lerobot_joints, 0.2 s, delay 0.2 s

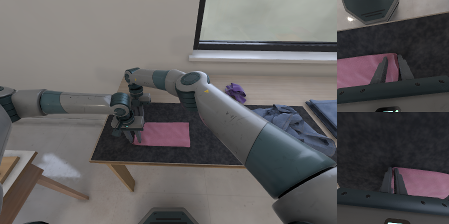R joints 81 -18 -110 35 -67 86 52, 601 154 18, -33 -3 -94, -2 -100 4, 8. L joints 77 41 -101 119 72 -76 79, 490 167 16, 0 -4 -100, 3 100 -4, 32. Torso joints 721. Base. Head 0 49. Camera 133 2 643, 66 0 -75, 0 -100 0
{"right_j1.pos": 80.7, "right_j2.pos": -17.8, "right_j3.pos": -110.5, "right_j4.pos": 35.1, "right_j5.pos": -66.6, "right_j6.pos": 85.6, "right_j7.pos": 51.6, "right_grip.pos": 6, "left_j1.pos": 77.3, "left_j2.pos": 40.7, "left_j3.pos": -100.9, "left_j4.pos": 118.9, "left_j5.pos": 72.2, "left_j6.pos": -76.1, "left_j7.pos": 79.0, "left_grip.pos": 25, "t1.pos": 721.2, "forward.pos": 0.0, "left.pos": 0.0, "turn_left.pos": 0.0, "pan.pos": 0.0, "tilt.pos": 48.8}

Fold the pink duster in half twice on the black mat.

{"right_j1.pos": 80.5, "right_j2.pos": -17.8, "right_j3.pos": -110.5, "right_j4.pos": 34.8, "right_j5.pos": -66.6, "right_j6.pos": 85.6, "right_j7.pos": 51.5, "right_grip.pos": 4, "left_j1.pos": 76.9, "left_j2.pos": 40.0, "left_j3.pos": -100.9, "left_j4.pos": 118.8, "left_j5.pos": 71.8, "left_j6.pos": -76.2, "left_j7.pos": 79.9, "left_grip.pos": 25, "t1.pos": 720.5, "forward.pos": 0.0, "left.pos": 0.0, "turn_left.pos": 0.0, "pan.pos": 0.0, "tilt.pos": 48.8}
